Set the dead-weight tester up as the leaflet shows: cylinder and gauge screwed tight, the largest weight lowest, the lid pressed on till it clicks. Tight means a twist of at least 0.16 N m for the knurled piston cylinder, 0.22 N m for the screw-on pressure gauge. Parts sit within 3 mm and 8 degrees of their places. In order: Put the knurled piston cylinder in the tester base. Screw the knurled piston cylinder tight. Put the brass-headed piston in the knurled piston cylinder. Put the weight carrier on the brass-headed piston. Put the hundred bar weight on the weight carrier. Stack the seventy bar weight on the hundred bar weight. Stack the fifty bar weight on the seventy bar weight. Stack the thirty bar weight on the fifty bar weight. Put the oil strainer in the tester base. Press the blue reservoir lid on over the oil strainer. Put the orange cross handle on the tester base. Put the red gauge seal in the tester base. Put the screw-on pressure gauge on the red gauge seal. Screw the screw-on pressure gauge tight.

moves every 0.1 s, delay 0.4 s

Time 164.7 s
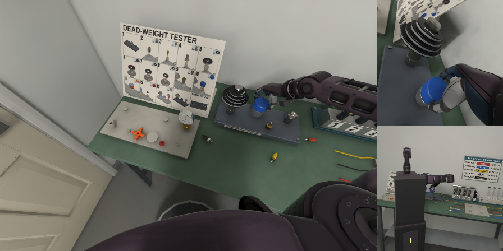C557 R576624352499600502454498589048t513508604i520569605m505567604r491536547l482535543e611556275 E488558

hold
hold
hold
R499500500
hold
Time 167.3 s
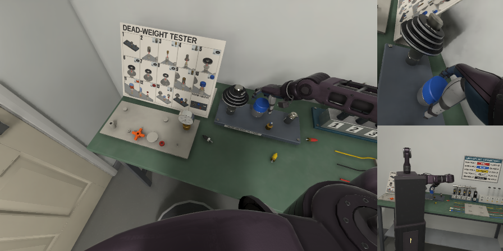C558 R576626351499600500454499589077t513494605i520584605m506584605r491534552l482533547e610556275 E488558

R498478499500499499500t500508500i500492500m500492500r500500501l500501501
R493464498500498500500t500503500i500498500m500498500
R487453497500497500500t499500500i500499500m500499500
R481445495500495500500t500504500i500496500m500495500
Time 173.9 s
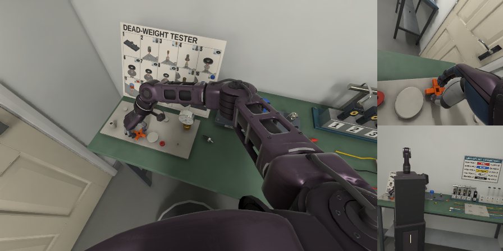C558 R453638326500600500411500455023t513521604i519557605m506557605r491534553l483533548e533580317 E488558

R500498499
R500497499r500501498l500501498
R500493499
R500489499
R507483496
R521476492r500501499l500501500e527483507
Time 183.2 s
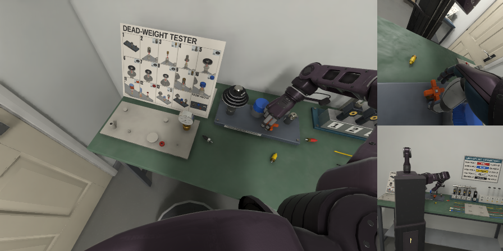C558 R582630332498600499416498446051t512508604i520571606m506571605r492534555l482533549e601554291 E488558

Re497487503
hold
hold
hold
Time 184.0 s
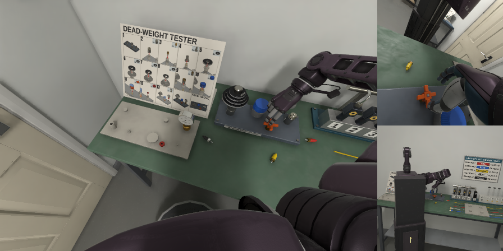C558 R582621332498600499416498446051t512508604i520571606m506571605r492534555l482533550e602547290 E488558

Rt501485500i495515499m499469471
Rt501485499i495514498m501474466
Ri496508498m501487474
Rt500496499m501496488
Rm500498494
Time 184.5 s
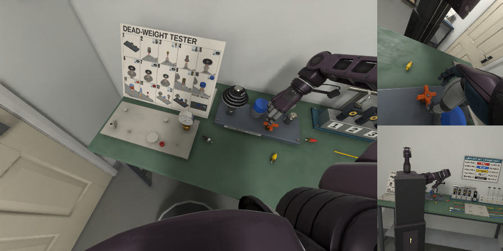C558 R582621332498600499416498446053t512502605i518578606m504557598r492534555l482533550e602547290 E488558

Rm500500495
R495497499t500507501i500492500
R483492497t500510498i500485493e504502494
R469487495500501500500t500512494i500485489e506505492
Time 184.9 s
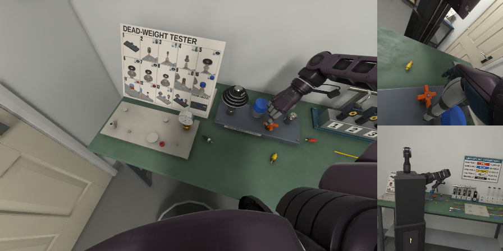C558 R582621332498600499416498446060t513490603i513589604m505536567r492534555l482533550e602547290 E488558

R455488492t500512488i500489488e505506493
R447491492501501500500t500512488i501490493
R443496491501501500500t501512492i501491497
R442498491500502500500t500509497i500495500
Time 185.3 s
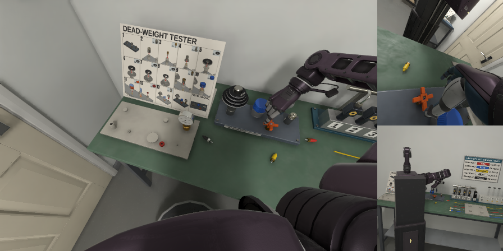C558 R578619332498600499416498446045t513498603i513576601m505537562r492534555l482533550e603547289 E488558

R442499491t499501500i500496500
R442499491t499497500i500499500
R443499492500501501500t500498499i500499499
R444500492501502500500t501504499i501496499m500500499r500500499l500500499
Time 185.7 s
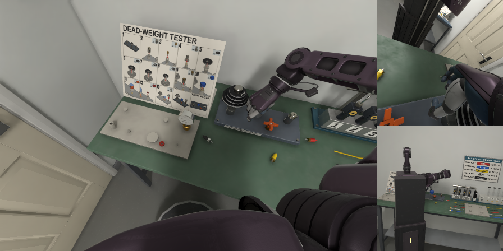C558 R558616329499600500415499447024t514513591i514563591m505537562r492534555l482533550e603548289 E488558

R443500492t501503500i500501500m500500501r500499500l500499500
R442501491t500502500i500498500m500500499
R442501491500501501500t500501500i499502501m500500501e466496528
R442501492500502501500e463494527
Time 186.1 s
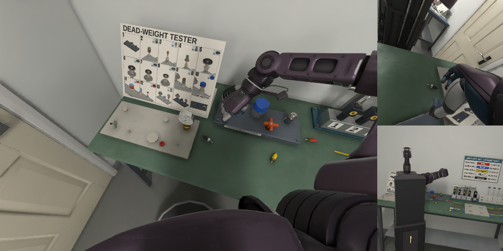C558 R536616326499600499414499449023t513513590i514561591m505537562r492534555l482533550e597547296 E488558

R442501492i500502500e460495526
R442501491501502500500e457495524
R442501490501502500500e453494522
R443502489e452495519
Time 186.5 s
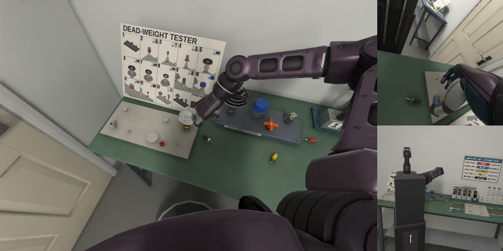C558 R514617323500600500413499450019t513517590i514560591m505537562r492533555l482532550e587546306 E488558

R447502490500502500500e454496515
R454503492e460498511
R467507495
R480511497
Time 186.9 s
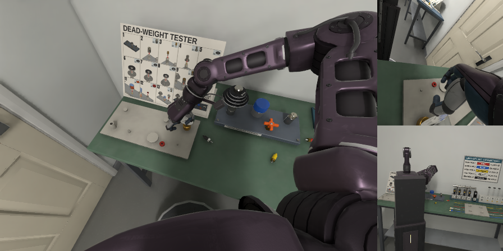C558 R492617320500600500412500452020t514517590i514562591m505537563r492533555l482532550e570543316 E488558

R492510499
R497505499
hold
hold
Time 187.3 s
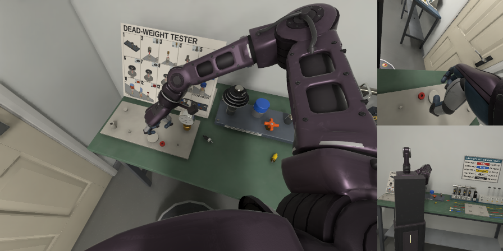C558 R477619317500600500411500454020t514517590i514562591m505537563r492533555l482532550e554542321 E488558

R500511499
R501523499
R501534498
R500537498501500500500e491521502
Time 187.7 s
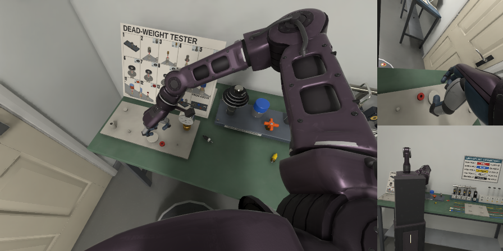C558 R476621317500600500411500454020t514517590i514562591m505537563r492533555l482532550e551544321 E488558

R499534499e491520501
R499529499
R499521499
R500516499
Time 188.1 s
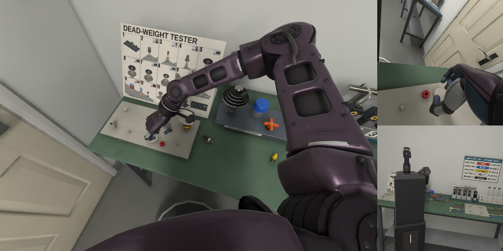C558 R476630317500600500411500454020t514517590i514562591m505537563r492533555l482532550e551550322 E488558

R499508499
R499503499
hold
hold
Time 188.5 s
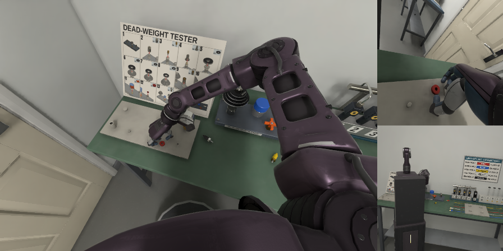C558 R476640317500600500411500454020t514517590i514562591m505537563r492533555l482532550e548557322 E488558

R499500499
R499502499
R499503499
R499504500
R499504500
R499504499
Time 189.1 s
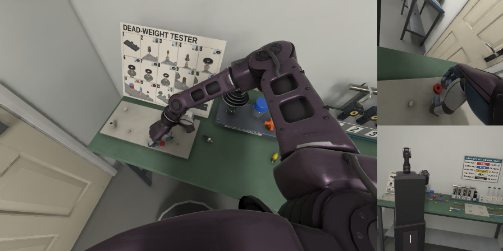C558 R476642317500600501411500454020t514517590i514562591m505537563r492533555l482532550e548559322 E488558

R499500499
hold
Ri499501501
hold
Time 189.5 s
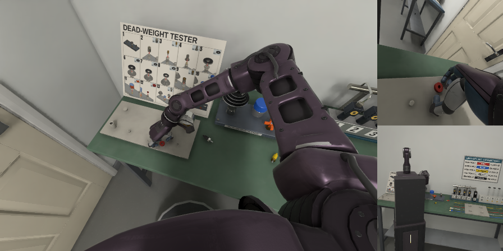C558 R476643317500600501411500454020t514517590i514562591m505537563r492533555l482532550e548560322 E488558

Ri499501501
hold
Rt501503500i500497501
R499500499t501505500i501496501
Ri501495500
Rt500503500i500495500
Rt500502500i500495500
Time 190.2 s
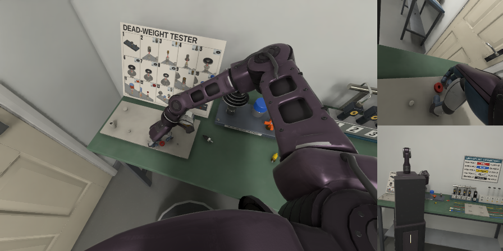C558 R476643317500600501411500454020t514517590i514561591m505537563r492533555l482532550e548560322 E488558

Ri500495500
Rt500502500i500495500
Ri500497500
Rt500501499i500499499m500500499l501501499
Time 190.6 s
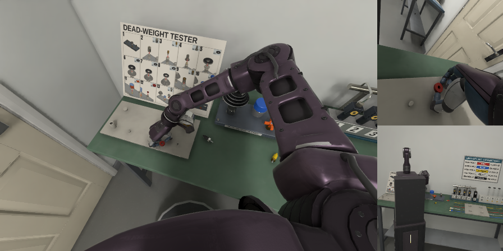C558 R476643317500600501411500454013t514522590i515556591m505537563r492533555l482532550e548560322 E488558

R500501499t500503498i500497498m500500497r500500498l501501498
hold
Rt501504499i501496499m500500497r500500497l500500498
Rm500500497l500500498
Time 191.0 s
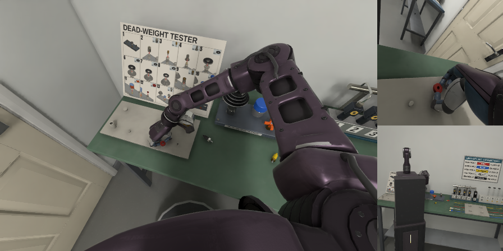C558 R476643317500600501411500454009t514523591i515552592m505537563r492533555l482532550e548560322 E488558

R499501499r500500498l500500498
Rt500503499m500500497r500500498l500500498
hold
Rm500500498r500501498l500501498
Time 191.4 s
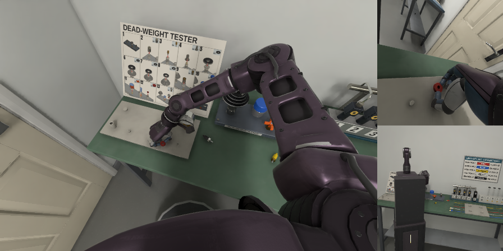C558 R476643317500600501411500454008t514524590i515552591m505537560r492533553l482533548e548560322 E488558

hold
hold
R499500499
Rm500501499r500501499
hold
